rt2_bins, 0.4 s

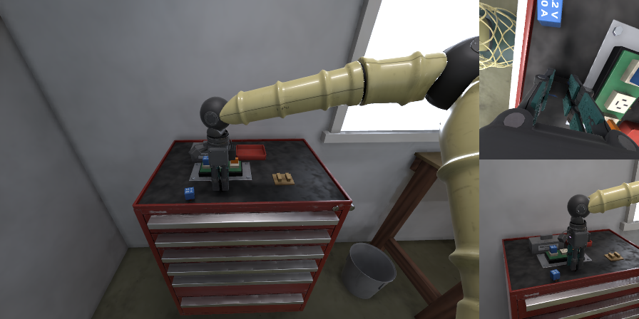R 608 68 36, 0 0 -100, 100 4 0, 27. Camera 140 1 416, 85 1 -53, 1 -100 0

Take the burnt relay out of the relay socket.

0 128 129 128 127 127 128 159
